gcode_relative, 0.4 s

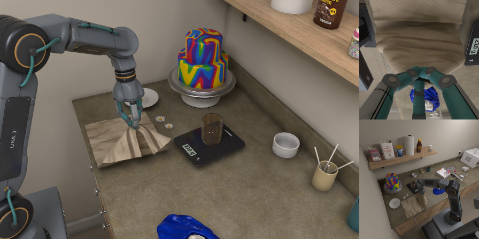R 450 198 177, 0 -19 -98, 88 -47 9, 0, tips 0 -4 148, 4 5 149, -11 6 147. Camera 253 -604 844, 32 71 -62, 92 -40 1

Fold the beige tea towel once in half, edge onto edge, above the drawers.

G91 G1 X-1.5 Y75.9 Z-19.7 A-6.1 B0.1 C0.0 S40.3
